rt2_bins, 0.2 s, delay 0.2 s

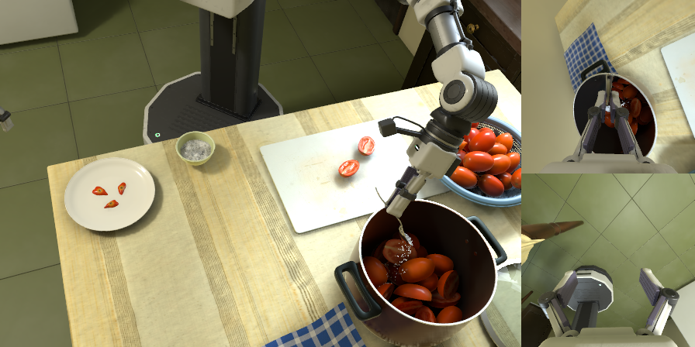R 679 -248 27, 0 0 -100, 0 -100 0, 96. L 613 696 257, 56 -15 -82, -81 -33 -49, 6. Camera 1168 637 1001, -55 -20 -81, -43 90 7

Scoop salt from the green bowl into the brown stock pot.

0 128 128 128 128 128 128 0 124 132 128 109 112 129 255
